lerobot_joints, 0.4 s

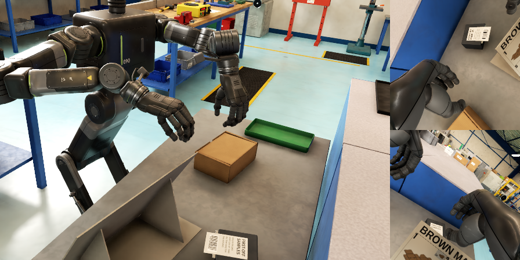R joints 63 79 -58 115 58 -39 38, 515 -325 338, 41 16 -90, 88 17 44, 28, tips 15 26 124, 21 69 126, 4 68 126, -12 69 122, -27 70 109. L joints 90 -13 -68 45 63 -90 34, 536 -133 325, -29 11 -95, -89 34 31, 34, tips 15 -23 124, 21 -71 125, 4 -71 125, -13 -72 122, -28 -74 109. Torso joints 377. Base. Camera 951 -1012 776, -44 77 -46, 84 53 8
{"right_j1.pos": 62.6, "right_j2.pos": 79.0, "right_j3.pos": -57.6, "right_j4.pos": 115.5, "right_j5.pos": 58.2, "right_j6.pos": -39.2, "right_j7.pos": 37.5, "right_grip.pos": 29, "right_thumb_x.pos": 14.6, "right_thumb_y.pos": 25.5, "right_thumb_z.pos": 124.2, "right_index_x.pos": 21.0, "right_index_y.pos": 68.7, "right_index_z.pos": 125.6, "right_middle_x.pos": 3.9, "right_middle_y.pos": 68.1, "right_middle_z.pos": 125.5, "right_ring_x.pos": -12.5, "right_ring_y.pos": 69.2, "right_ring_z.pos": 121.8, "right_little_x.pos": -27.4, "right_little_y.pos": 70.3, "right_little_z.pos": 109.5, "left_j1.pos": 90.3, "left_j2.pos": -13.3, "left_j3.pos": -67.8, "left_j4.pos": 45.4, "left_j5.pos": 63.2, "left_j6.pos": -90.0, "left_j7.pos": 33.9, "left_grip.pos": 35, "left_thumb_x.pos": 15.2, "left_thumb_y.pos": -22.7, "left_thumb_z.pos": 124.2, "left_index_x.pos": 20.8, "left_index_y.pos": -71.3, "left_index_z.pos": 125.1, "left_middle_x.pos": 4.1, "left_middle_y.pos": -71.3, "left_middle_z.pos": 124.9, "left_ring_x.pos": -12.6, "left_ring_y.pos": -72.2, "left_ring_z.pos": 121.6, "left_little_x.pos": -27.7, "left_little_y.pos": -74.0, "left_little_z.pos": 109.2, "t1.pos": 377.0, "forward.pos": 0.0, "left.pos": 0.0, "turn_left.pos": 0.0}

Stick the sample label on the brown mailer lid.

{"right_j1.pos": 62.6, "right_j2.pos": 78.8, "right_j3.pos": -57.6, "right_j4.pos": 115.3, "right_j5.pos": 58.2, "right_j6.pos": -39.2, "right_j7.pos": 37.4, "right_grip.pos": 29, "right_thumb_x.pos": 14.7, "right_thumb_y.pos": 24.9, "right_thumb_z.pos": 125.0, "right_index_x.pos": 21.0, "right_index_y.pos": 68.7, "right_index_z.pos": 125.6, "right_middle_x.pos": 3.9, "right_middle_y.pos": 68.1, "right_middle_z.pos": 125.5, "right_ring_x.pos": -12.4, "right_ring_y.pos": 69.3, "right_ring_z.pos": 121.8, "right_little_x.pos": -27.3, "right_little_y.pos": 69.6, "right_little_z.pos": 109.5, "left_j1.pos": 90.4, "left_j2.pos": -13.3, "left_j3.pos": -67.8, "left_j4.pos": 45.0, "left_j5.pos": 63.2, "left_j6.pos": -89.9, "left_j7.pos": 33.7, "left_grip.pos": 35, "left_thumb_x.pos": 15.4, "left_thumb_y.pos": -22.3, "left_thumb_z.pos": 124.2, "left_index_x.pos": 20.7, "left_index_y.pos": -71.3, "left_index_z.pos": 125.1, "left_middle_x.pos": 4.1, "left_middle_y.pos": -71.4, "left_middle_z.pos": 124.9, "left_ring_x.pos": -12.6, "left_ring_y.pos": -72.9, "left_ring_z.pos": 121.5, "left_little_x.pos": -27.6, "left_little_y.pos": -73.7, "left_little_z.pos": 109.2, "t1.pos": 377.0, "forward.pos": -5.5, "left.pos": -94.0, "turn_left.pos": 2.8}
